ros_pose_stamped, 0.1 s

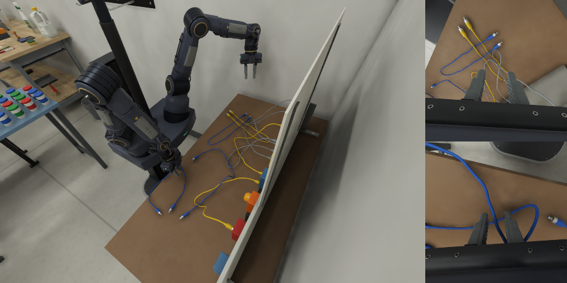R 296 -157 847, 14 4 -99, -30 96 0, 25. L 378 464 1058, 16 -25 -96, 83 56 0, 34. Base. Camera 753 -469 1652, -39 53 -76, 85 53 -6
right_pose: {position: {x: 0.2956, y: -0.1571, z: 0.8473}, orientation: {x: -0.149, y: 0.986, z: 0.011, w: 0.073}}
right_gripper: {position: 0.0254}
left_pose: {position: {x: 0.3779, y: 0.4636, z: 1.0579}, orientation: {x: 0.465, y: 0.873, z: -0.071, w: 0.130}}
left_gripper: {position: 0.0345}
base: {forward: 0.0000, left: 0.0000, turn_left: 0.000}

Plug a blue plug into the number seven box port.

right_pose: {position: {x: 0.2965, y: -0.1589, z: 0.8697}, orientation: {x: -0.136, y: 0.988, z: 0.010, w: 0.076}}
left_pose: {position: {x: 0.3775, y: 0.4641, z: 1.0581}, orientation: {x: 0.465, y: 0.873, z: -0.071, w: 0.130}}
base: {forward: -0.0001, left: 0.0000, turn_left: 0.000}
